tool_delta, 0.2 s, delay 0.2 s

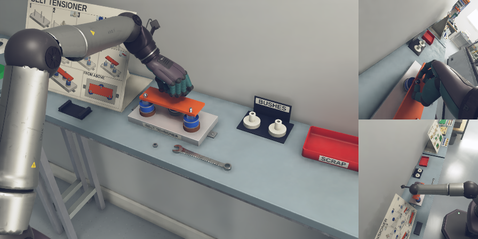R -51 681 923, 0 100 0, 92 0 -39, 9, tips 17 30 106, 18 64 108, 6 44 74, -10 40 66, -21 39 59. Base. Camera 1641, -4 64 77, 100 6 0

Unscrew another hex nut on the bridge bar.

R500500500500500497493t500504500i500495500m499500500r500500500l500500500 B500500500
